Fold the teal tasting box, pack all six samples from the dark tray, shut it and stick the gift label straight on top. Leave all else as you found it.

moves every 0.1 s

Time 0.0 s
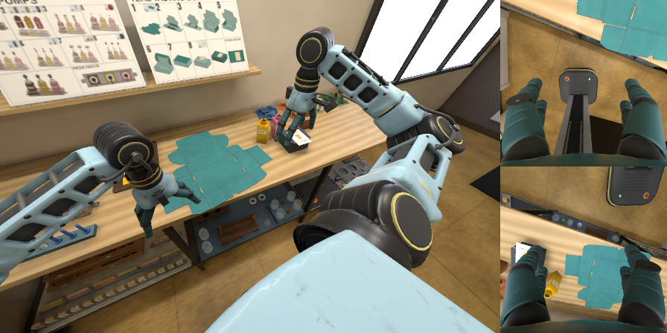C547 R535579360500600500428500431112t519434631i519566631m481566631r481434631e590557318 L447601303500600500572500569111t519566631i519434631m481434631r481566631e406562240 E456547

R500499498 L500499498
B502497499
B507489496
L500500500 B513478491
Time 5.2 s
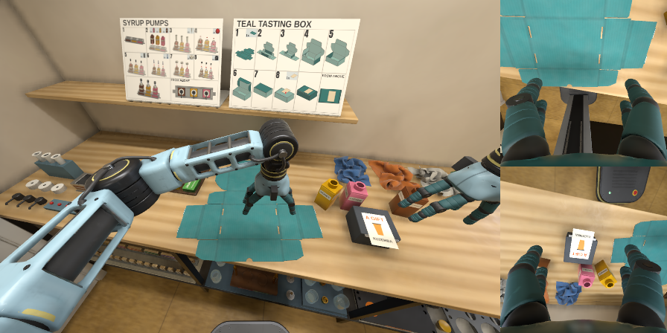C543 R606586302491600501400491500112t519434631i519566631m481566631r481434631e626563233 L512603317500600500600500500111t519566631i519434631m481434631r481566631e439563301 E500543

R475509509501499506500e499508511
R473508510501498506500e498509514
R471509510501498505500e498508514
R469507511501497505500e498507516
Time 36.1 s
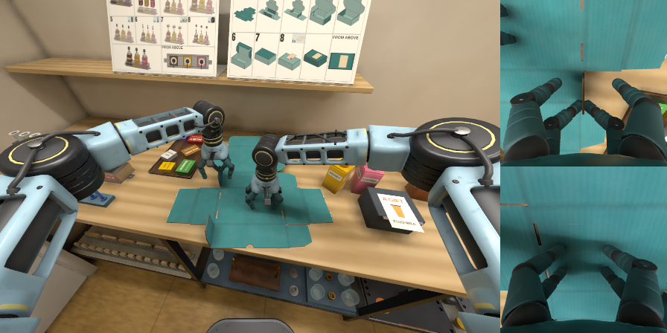C543 R511621333500600500400500500052t519466631i519534631m481534631r481466631e575543299 L471608356500600501400500500070t519548632i519461633m481494631r481506630e421549299 E500543

Rr500503500 L501491468
L501494465499500500500
Rr500503501 L500500465
L500505465
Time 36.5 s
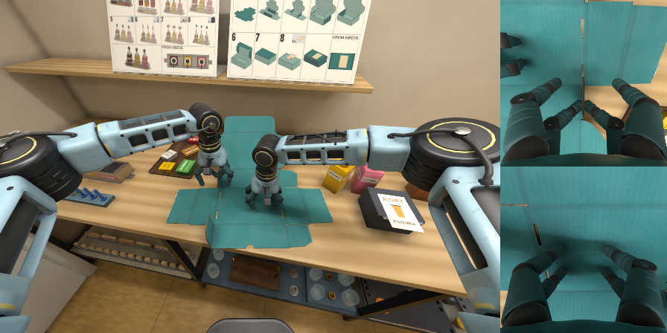C543 R511621333500600500400500500052t519466631i519534631m481535631r481466631e575543299 L471606345500600501400500500070t519548632i519461633m481494631r481506630e413547296 E500543

L500511468
Rm500498500 L500514471
L500516476
L500516481
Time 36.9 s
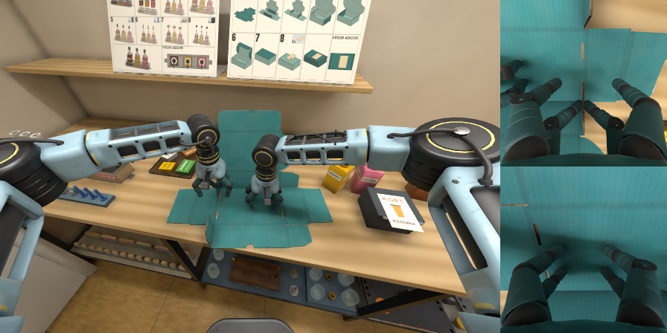C543 R511621334500600500400500500052t519466631i519534631m481534631r481466631e575543299 L471609337500600502400500500070t519548632i519461633m481494631r481506630e408548294 E500543

L500512488
hold
Ri500499501
Rr500503500
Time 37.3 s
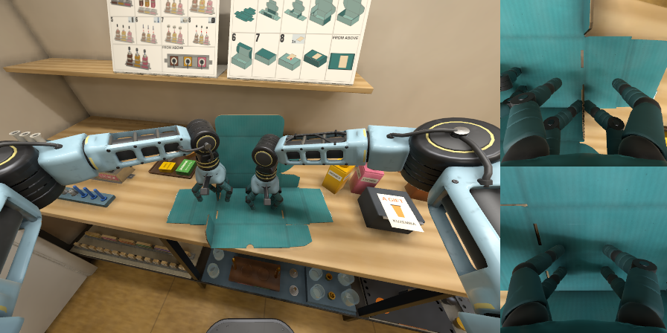C543 R511621334500600500400500500052t519466631i519534631m481534631r481466631e575543299 L471611334500600501400500500070t519548632i519461633m481494631r481506630e407549294 E500543

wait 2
Li500493499m500531479r500470480
L500506499m500529480r500472481
L500521497500504501500
Rt500502500i500498501 L499536496501508501500i500497499
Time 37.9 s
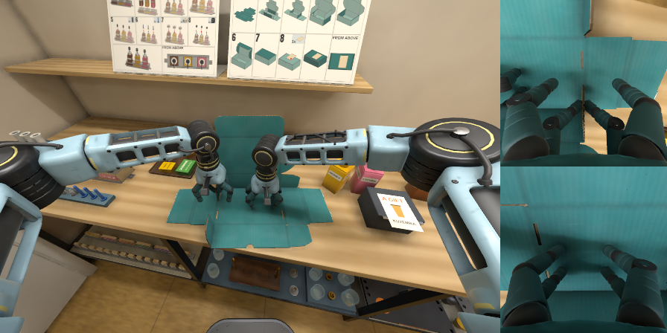C543 R511621334500600500400500500052t519466631i519534631m481534631r481466631e574543300 L471612334500600501400500501076t519548632i519456632m481494631r481506630e407549294 E500543

Rm500497500 L498537498501511500500
L497530500500511500500m500518490r500482490
L497520499503508500500
L498512498508505499500
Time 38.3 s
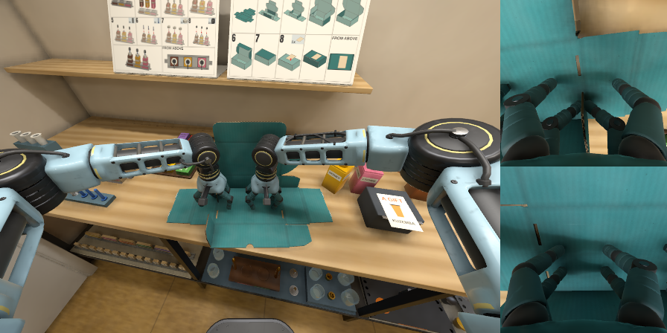C543 R510621334500600500400500500052t518466631i519535631m481534631r481466631e574543300 L471619334501600505401500513077t519548632i519455631m481494630r481507630e405552294 E500543

L498507498508502499500
L499506499
Lm500511495r500488495
hold
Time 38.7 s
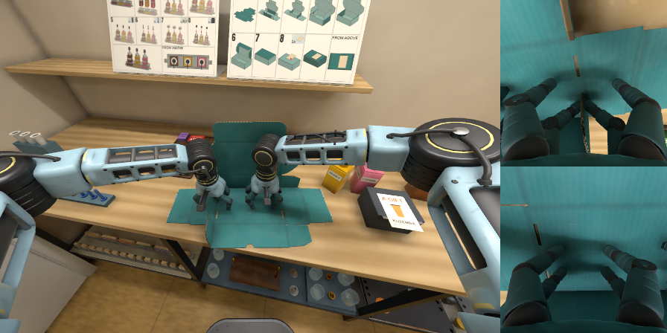C543 R510621334500600500400500500052t518466631i519534631m481534631r481466631e574543300 L471620334502599513401500514077t519548632i519455631m481493630r481507630e403552292 E500543

hold
L499507500
Ri500498500 L499509500
L499511500
L499512500
hold
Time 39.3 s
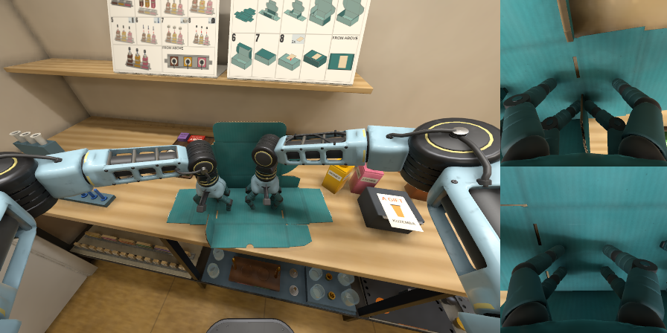C543 R510621334500600500400500500052t518466631i519534631m481534631r481466631e574543300 L471621334502599513401500514077t519548632i519455631m481493630r481507630e403553292 E500543

Ri500497501 Lt500498499
L499510500
Lt500497499
Lt500497500m500508497r500491497
hold
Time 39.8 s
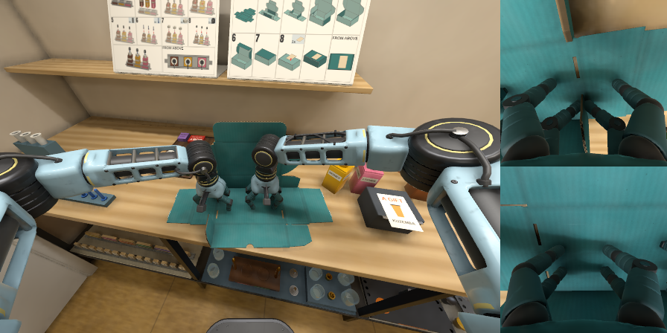C543 R510621334500600500400500500052t518466631i519534631m481534631r481466631e574543300 L471621334502599513401501514076t519547630i519454631m481493630r481507630e403553292 E500543

R502500501500501500500t500499501i500500501m500500501r500499501 L499510500t500497502i500499501r500491496
R515493500500505502500t500498501i500501501m500501501 L500512500
R531486498501509504500i500501501m500501501r500498501 L500513500t500500501i500500501
R550484496502515507500t500498500i500502500m500502500r500497500e554490477 Lt500501501
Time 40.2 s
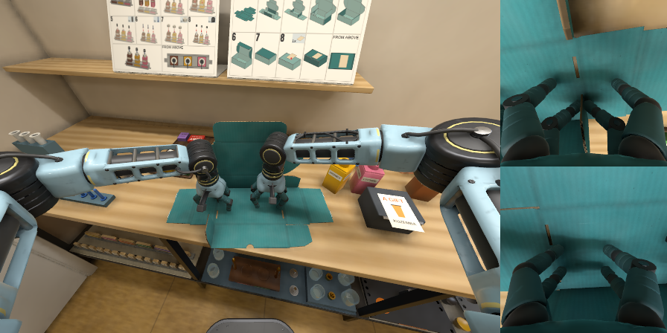C543 R516619333497600501400497506055t518464632i519535632m481535632r481465632e579542298 L471621333502599512401500514076t519547631i519454631m481493630r481507630e404552292 E500543

R563488495502519508500e565493467 Lt500502501i500501501
R572494496502521509500t500499499m500502499e570501458
R575497496502522510500i500501499e568507451 Lt500501500
R576498496502523510500e563511445
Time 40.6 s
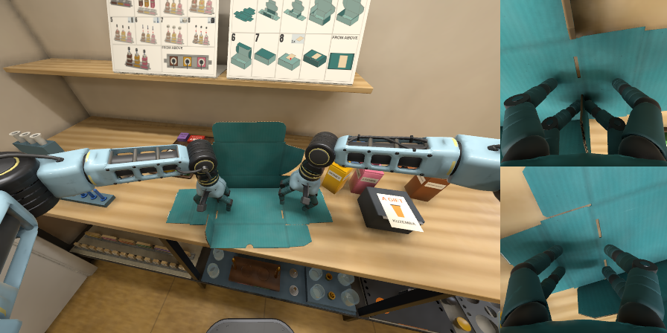C543 R539616332487599506405486529057t518463631i519537631m481537631r481463632e601541285 L471621333502599511401500514076t519548632i519456631m481493630r481507630e403553292 E500543

R573498497502525509500e553514445
R560498504501529506500e536510457
R543499513499534503500
R524500523498538499500
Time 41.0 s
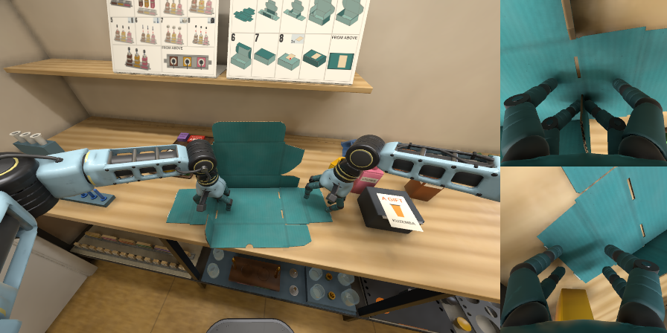C543 R558615334483598512422479558058t518463631i519537631m481537631r481463632e615545271 L470621334502599511401500514076t519548631i519456631m481493630r481507630e403553292 E500543

R510500532497539497500
R498500544497533496500 L498514499
R489501552498525497500
R479502542499515498500e465494536
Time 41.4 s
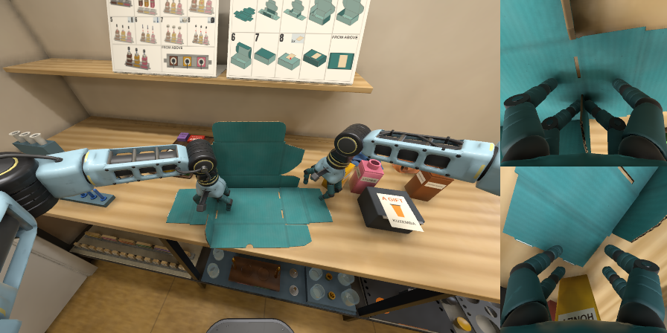C543 R558616348491599513447484583058t518463631i519537631m481537631r481463632e608543279 L471620333502599511401500514076t519548631i519456631m481493630r481507630e403553292 E500543

R473503524
R478501508
hold
R495500500
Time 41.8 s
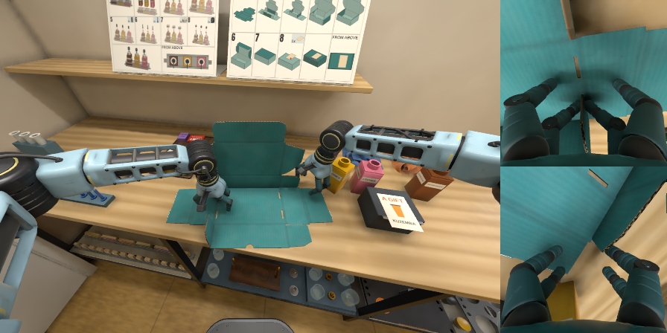C543 R552616351492599514450484585058t518463631i519537631m481537631r481463632e601542285 L471621333502599511401500514076t519548631i519456631m481493630r481507630e403553292 E500543

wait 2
R499501501
R497500496
R492499487
R491498481500498501500
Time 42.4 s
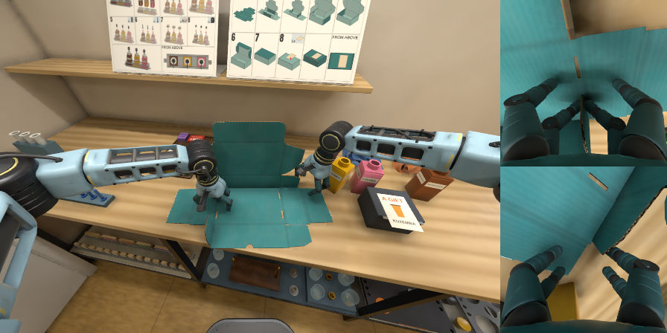C543 R551616350492599514450484585058t518463631i519537631m481537631r481463632e602542285 L471621333502599511401500514076t519548631i519456631m481493630r481507630e403553292 E500543

R493499482501494501500
R496500486501490501500
R498501488501487501500
R497502488501485501500
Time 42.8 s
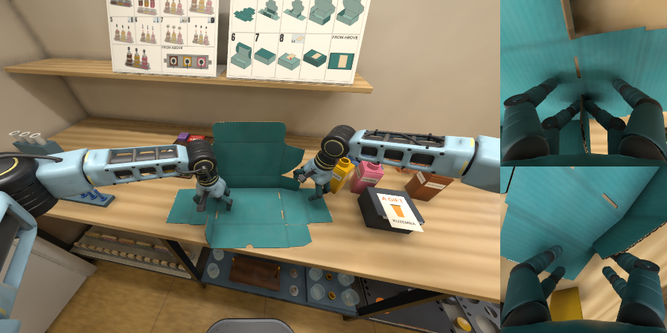C543 R550616345490598515443482580058t518463631i519538631m481537631r481463632e605542282 L471621333502599511401500514076t519548631i519456631m481493630r481507630e403553292 E500543

R495502488501482502500
R493502488502479502500
R492502489502478502500i500498500e505501495
R489502490502477502500
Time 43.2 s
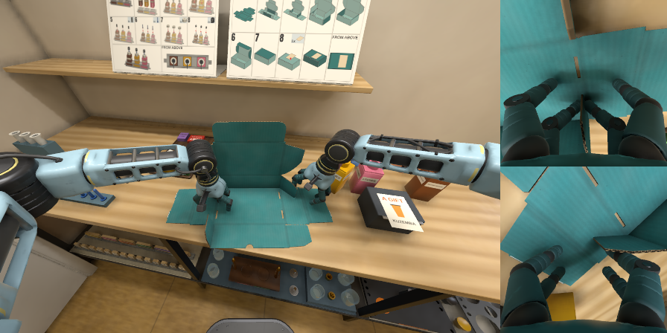C543 R548616341484598514427479565059t518463631i519538631m481537631r481463632e607543280 L471621333502599511401500514076t519548631i519456631m481493630r481507630e403553292 E500543

R486502492501477503500
R482502493501477503500i500498500
R480501494501477503500
R479502496501477503500
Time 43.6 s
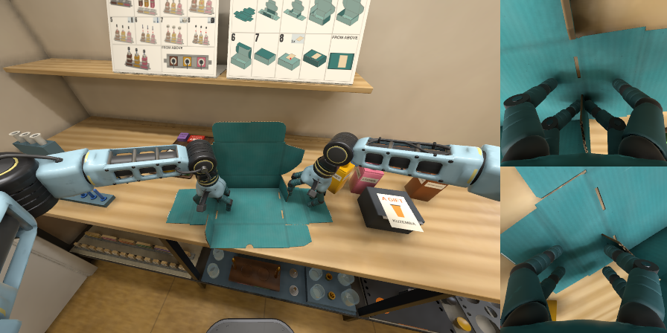C543 R543617338478597511414476544056t518463631i519536631m481537631r481463632e607544280 L470621333502599511401500514076t519548631i519456631m481493630r481507630e403553292 E500543

R479502500501477503500
R478502504501478503500i500501501
R477502506501478503500
R475502509501478503500i500503501
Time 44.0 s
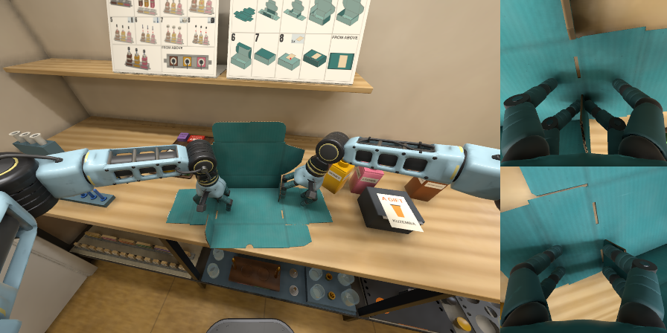C543 R536617338473596505406472520056t518463631i519535631m481537631r481463632e604546284 L470621333502599511401500514076t519548631i519456631m481493630r481507630e403553292 E500543

R472502512501479503500i500502500e478505519
R472501514500484503500e476503519
R476500513
R483500509
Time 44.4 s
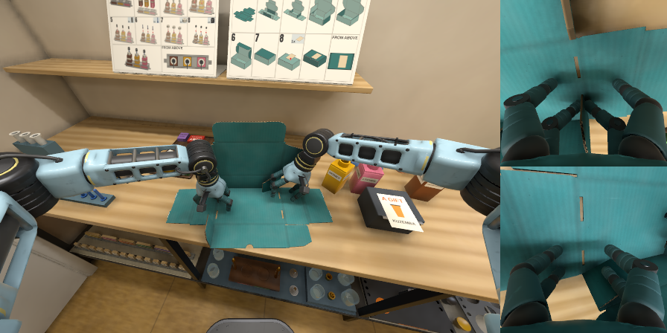C543 R527618342469595499405469501058t518463631i519537631m481536631r481463632e597548290 L471621333502599511401500514076t519548631i519456631m481493630r481507630e403553292 E500543

R490501505501499500500m500502500
R508499498
R534497488
R549493472500500503500
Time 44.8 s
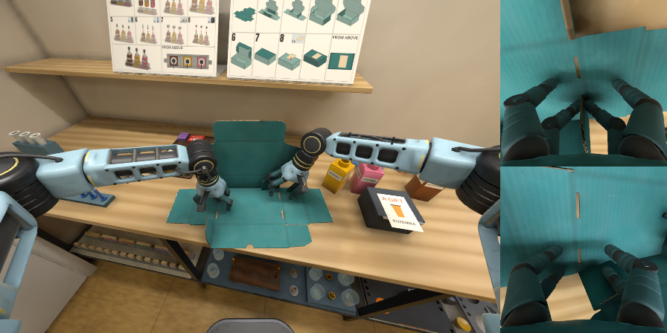C543 R529617342469595500405469500058t518463631i519537631m481538631r481463632e598548289 L471621333502599511401500514076t519548631i519455631m481493630r481507630e403553292 E500543

R548491453499500510500e557504445
R534490438499500517500e557510434
R520491428499500522500m500499500e554516422
R510495430499500523500e542518424
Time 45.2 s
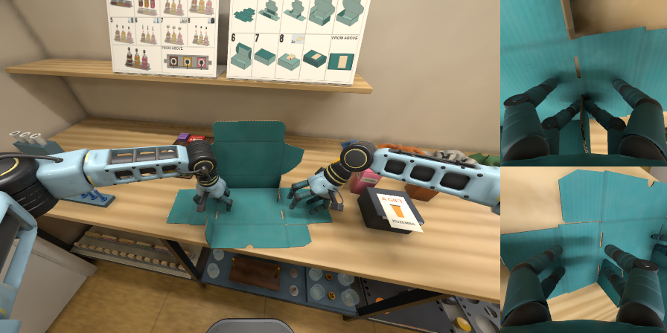C543 R541615327458591501409458500058t518463631i519537631m481538631r481463632e617551269 L470621333502599511401500514076t519548631i519456631m481493630r481507630e403553292 E500543

R506502441499500520500
R502506459498500514500
R500506478498499508500
R499503491
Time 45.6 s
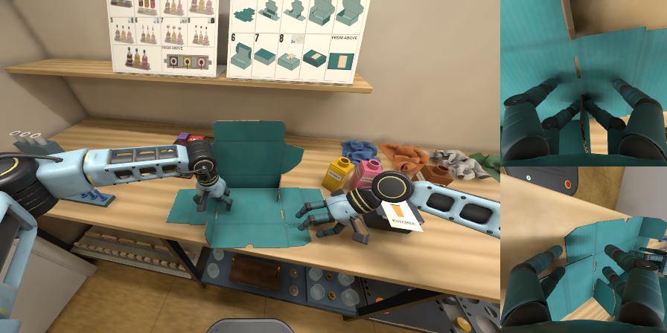C543 R543615309439579501421439500058t518463631i519537631m481537631r481463632e624555252 L470621334502599512401500514076t519548631i519456631m481493630r481507630e403553292 E500543

hold
hold
hold
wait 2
R499501501
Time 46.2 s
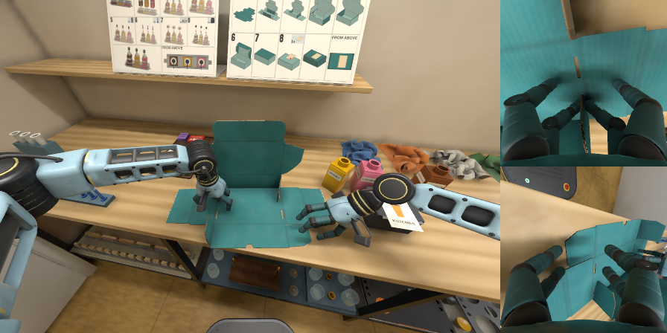C543 R543615308438579500421438500058t518463631i519537631m481537631r481463632e624555251 L470621333502599511401500514076t519548631i519456631m481493630r481507630e403553292 E500543

R498502502
R497502502
hold
R498500501
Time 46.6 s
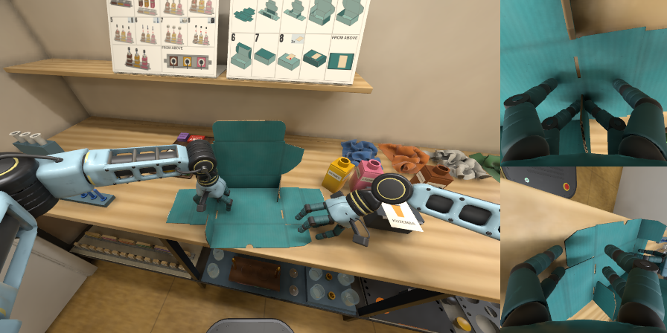C543 R542615308438579500421438500058t518463631i519537631m481537631r481463632e624555252 L470621333502599511401500514076t519548631i519456631m481493630r481507630e403553292 E500543

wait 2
R498503500
R496505499
R493506499
R491503500
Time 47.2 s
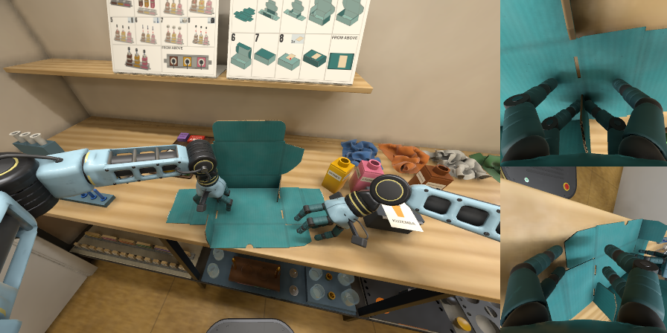C543 R542616308438579500421438500058t518463631i519537631m481537631r481463631e624556252 L470621333502599511401500514076t519548631i519456631m481493630r481507630e403553292 E500543

R489502500
R489501500
R488501500
R489501500500500500500
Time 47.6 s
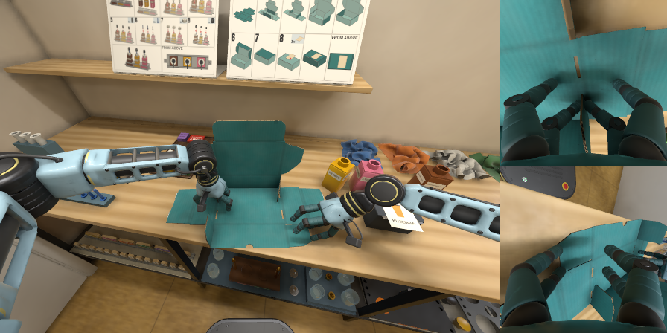C543 R539617308439579500421439500058t518463631i519537631m481537631r481463631e623555255 L470621333502599511401500514076t519548631i519456631m481493630r481507630e403553292 E500543

hold
R492501501r500501500
R493499501
R494495501t500504500i500495499m500495500r500506500
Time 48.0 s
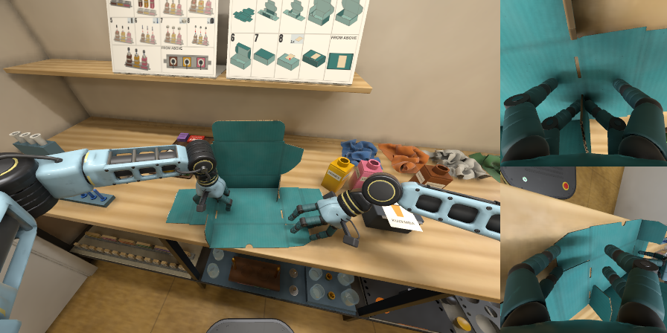C543 R537616308440580500420440500061t518460631i519537631m481537631r481460631e623555256 L470621334502599512401500514076t519549631i519456631m481493630r481508630e402553292 E500543

R494491500t500508500i500490499m500490500r500510500
R493486500i500491499
R490481500m500494499
R487477501
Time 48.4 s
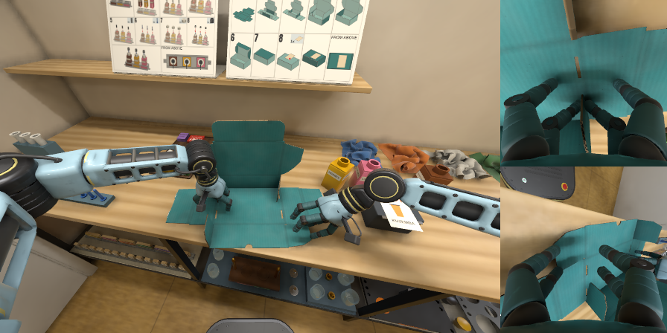C543 R536612308440580500420440500053t519460631i519529630m481528631r481460631e622554256 L470621333502599511401500514076t519549631i519456631m481493630r481508630e402553292 E500543

R482477501
R483481501
R499499501t500509500i500499500m500499500r500513499
R518519501t500507500i500501500m500501500r500510499
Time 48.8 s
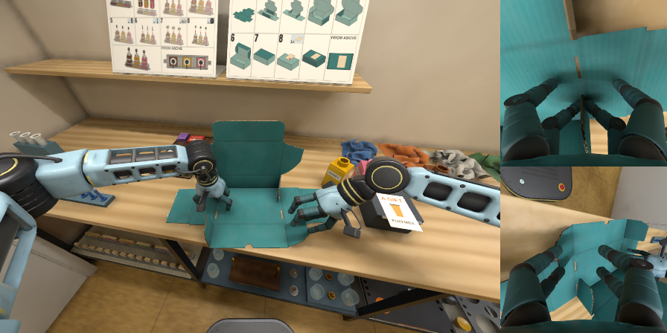C543 R534605308440580500420440500047t519464631i519528630m481528630r481464631e622553257 L470621334502599512401500514076t519549631i519456631m481493630r481508630e402553292 E500543

R523531501t500503500i500503500m500503501r500505500
R518532501t500499500i500504500m500505500r500501500
R509521500t500496500i500508501m500508501r500494501
Rt500495501i500507501m500508501
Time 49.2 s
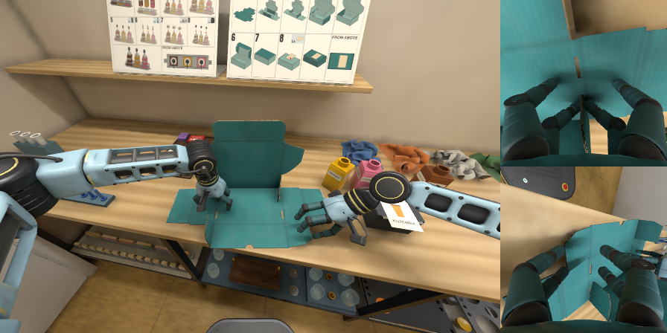C543 R540615308438579500421438500049t519466631i519531631m481531631r481468631e624556253 L470621333502599511401500514076t519549631i519456631m481493630r481508630e403553292 E500543

hold
R499501501t500498500i500503500m500503500r500497500
hold
hold
R496502500
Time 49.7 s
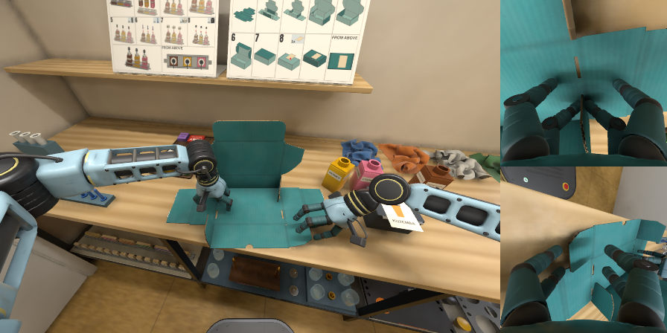C543 R541615308438579500421438500058t519463631i519537631m481537631r481463631e624556253 L471621333502599511401500514076t519549631i519456631m481493630r481508630e403553292 E500543

R493504500
R489504500
R487501500
R484498500
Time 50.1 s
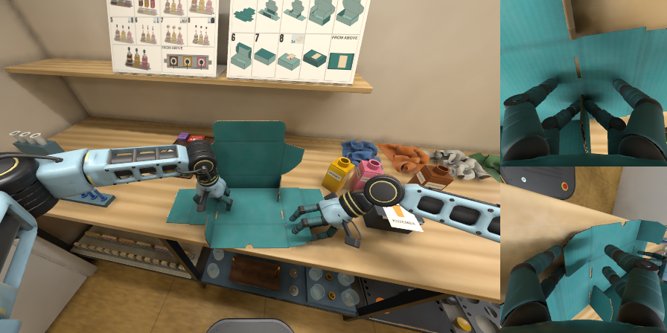C543 R538616308438579500421438500058t519463631i519537631m481537631r481463631e623556255 L470621333502599511401500514076t519549631i519456631m481493630r481508630e403553292 E500543

R483496500
R482495501
R482493501e495494512
R482488500e496493511
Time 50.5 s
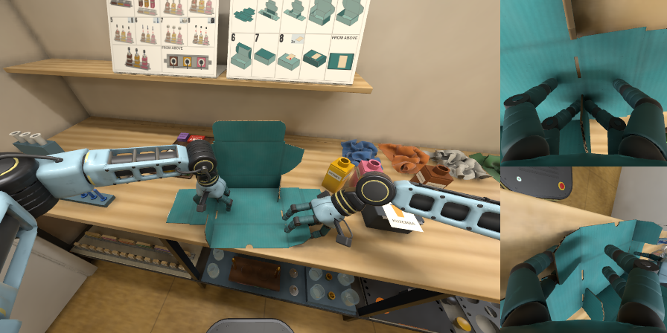C543 R532615308438579500421438500058t519463631i519537631m481537631r481463631e622555259 L470621333502599511401500514076t519549631i519456631m481493630r481508630e403553292 E500543

R483483500e496492510
R481481500e495492511
R478482501
R474487500t500501500
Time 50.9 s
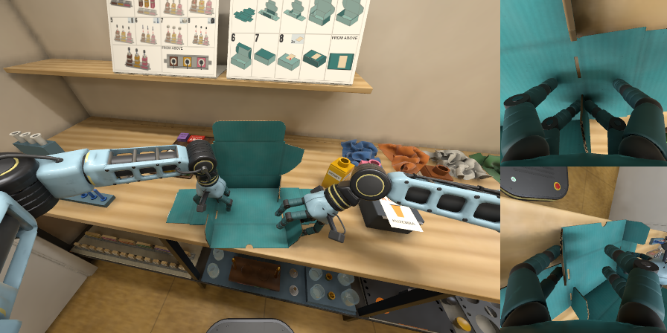C543 R526609308439579500421439500059t519462631i519537631m481537631r481462631e620552263 L470621333502599511401500514076t519549631i519456631m481493630r481508630e403553292 E500543

R472491500r500502500
R471497500
R471503500
R473509500t500502500
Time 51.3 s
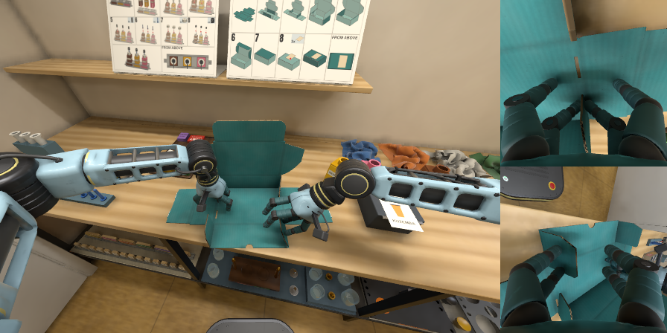C543 R517608308439579500421439500058t519462631i519537631m481537631r481462631e616550270 L471621333502599511401500514076t519549631i519456631m481493630r481508630e403553292 E500543

R475514500r500502500
R479519501r500502500e485500520
R483521501r500502500
R489516501t500499500
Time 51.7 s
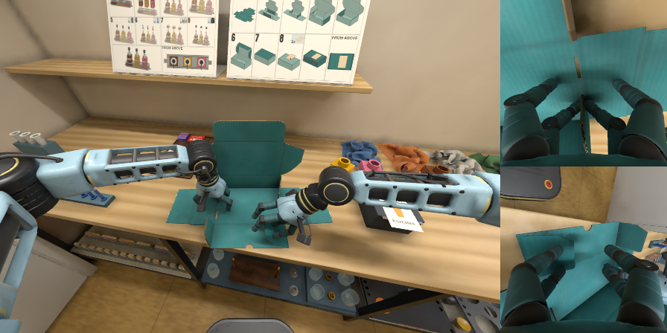C543 R510614308439579499421439500057t519464631i519537631m481537631r481464631e611551277 L471621333502599511401500514076t519549631i519456631m481493630r481508630e403553292 E500543

R494509500t500499500
hold
hold
Rr500499500
Rr500498500
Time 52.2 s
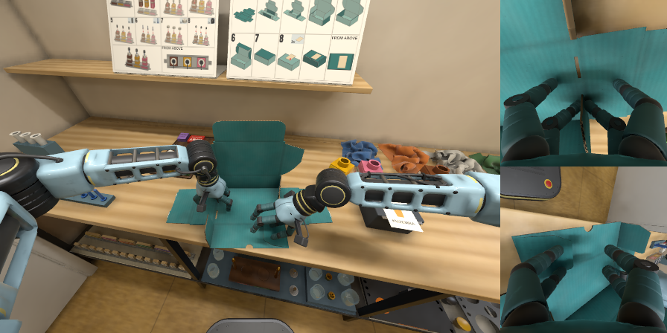C543 R510615308439579500421439500056t519464631i519537631m481537631r481465631e610551278 L470621333502599511401500514076t519549631i519456631m481493630r481508630e403553292 E500543

R502497501500500496500t500505500i500495500m500495500r500505500
R507489503500501488500
R513482505501501481500i500495500m500495500
R517481506500500476500t500505500i500495500m500495500r500504500
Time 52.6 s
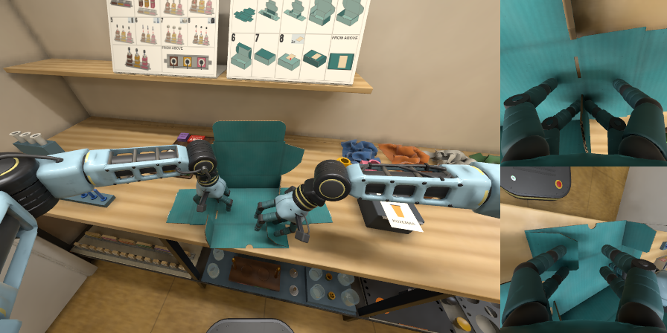C543 R513611309450587500413450500047t519469631i519533631m481532631r481469631e609547279 L471621333502599511401500514076t519549631i519456631m481493630r481508630e403553292 E500543

R519486506500500474500i500495500m500495500r500503500
R520493505500500474500t500512497i500481495m500481495r500519495
R520501502500500474500t500524492i500463485m500463485r500537485e478476513
R522509498500500474500t500527489i500460480m500460480r500540480
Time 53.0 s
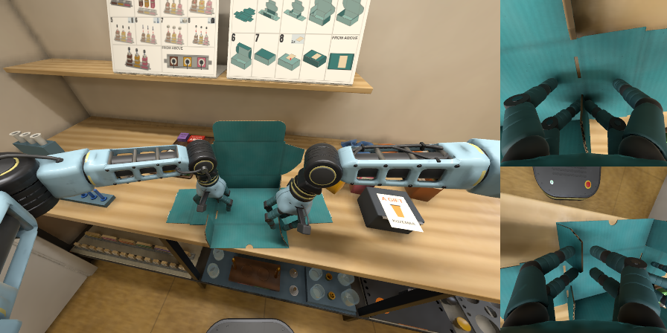C543 R520610310476597500403476500007t519486626i519510625m481509625r481491625e603540283 L471621333502599511401500514076t519549631i519456631m481493630r481508630e403553292 E500543

R521515493500500475500t500491503i500511504m500511504r500487504
R519520489500500479500i500522507m500524508r500475508
R514520489499500486500t500476508i500527508m500527508r500470509
Rt500491502i500514503m500514503r500485503
